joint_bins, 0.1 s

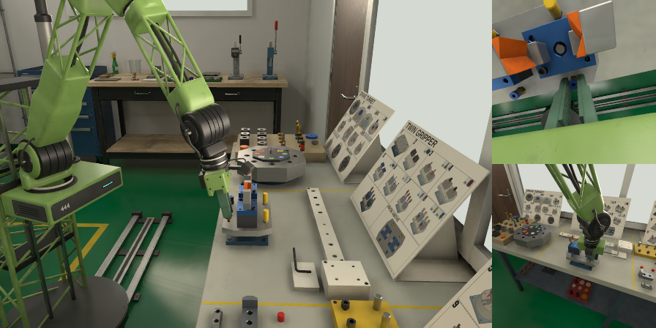R joints 10 32 114 15 24 -43, 799 -107 77, 20 7 -98, 34 -94 0, 12. Torso joints 580. Camera 1154 -875 535, -35 87 -35, 93 37 0

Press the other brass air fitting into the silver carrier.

128 129 128 129 127 127 19 128
